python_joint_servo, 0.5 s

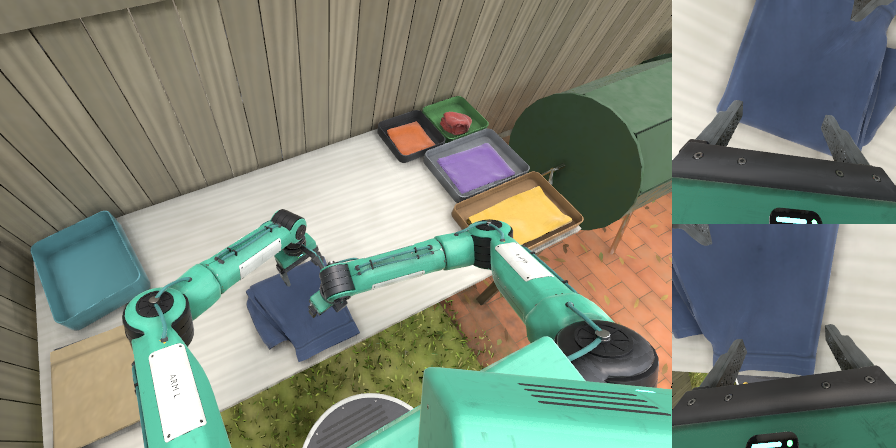R joints 51 26 -85 106 44 -84 68, 477 -37 98, 16 4 -99, 22 -98 0, 95. L joints 74 9 -105 68 91 -71 -108, 595 -8 99, -17 -4 -98, -22 98 0, 95. Torso joints 803. Base. Camera 161 115 1067, 47 -25 -85, -44 -90 2
right.servo_j([0.893, 0.447, -1.490, 1.855, 0.765, -1.467, 1.186])
right.gripper.move(0.095)
left.servo_j([1.286, 0.160, -1.827, 1.184, 1.590, -1.240, -1.892])
left.gripper.move(0.095)
torso.move(0.803)
base.move(0.000, 0.000, 0.000)

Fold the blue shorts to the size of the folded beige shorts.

right.servo_j([0.832, 0.386, -1.464, 1.784, 0.699, -1.503, 1.386])
right.gripper.move(0.099)
left.servo_j([1.261, 0.077, -1.854, 1.065, 1.589, -1.248, -2.141])
left.gripper.move(0.099)
